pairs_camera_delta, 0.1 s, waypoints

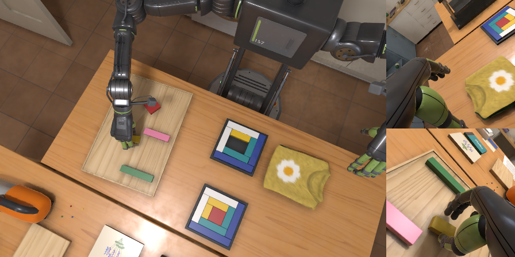R -232 35 1000, 0 31 95, -14 94 -31, 33, tips 15 23 124, 24 70 125, 7 71 125, -10 40 66, -21 39 59. L 461 61 728, 1 26 97, 41 -88 24, 96, tips 15 12 123, 21 -106 124, 4 -106 125, -13 -107 122, -28 -104 102. Base. Camera 1014, -1 -26 -96

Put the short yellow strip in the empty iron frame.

R: position x=+0 y=+4 z=+11 rotation rx=+0.0 ry=-0.1 rz=+0.2 grip=+1 thumb thumb_x=+1 thumb_y=+0 thumb_z=+0 index index_x=+0 index_y=+0 index_z=+0 middle middle_x=+0 middle_y=+0 middle_z=+0 ring ring_x=+0 ring_y=+1 ring_z=-1 little little_x=-1 little_y=+0 little_z=-1 | L: position x=+0 y=+0 z=+0 | base forward=+0 left=+0 turn_left=+0.0
